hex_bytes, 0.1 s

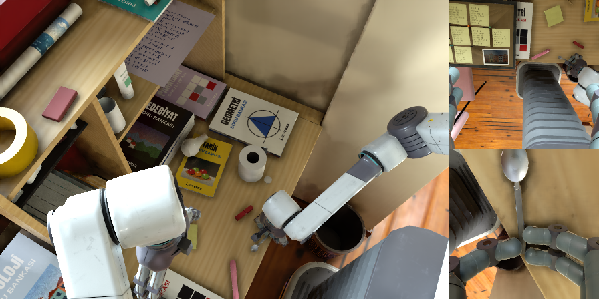R 154 1192 328, 0 100 0, -66 0 75, 1, tips 0 -11 129, 12 7 130, -12 8 130. L -77 643 143, 0 100 0, 45 0 89, 126, tips 0 75 145, 12 -74 147, -12 -74 147. Camera 1192, 1 89 46, 100 -1 0

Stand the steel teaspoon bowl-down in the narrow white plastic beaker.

7F58077A07EF7E97FFFFF800800800800800800800800800800800800800800800000800800800800800800800800800
